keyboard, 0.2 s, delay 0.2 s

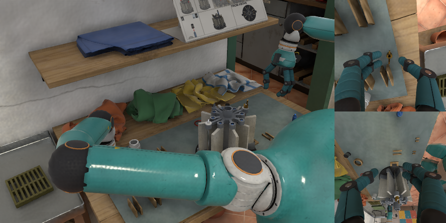R 356 560 1012, -22 97 -13, 51 0 -86, 53, tips 0 -36 145, 12 35 146, -12 35 146. L -217 707 716, 0 100 0, -98 0 -22, 36, tips 0 27 145, 12 -27 146, -12 -26 146. Base. Camera 753, -3 53 85, 100 6 0

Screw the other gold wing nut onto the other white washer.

L> f5
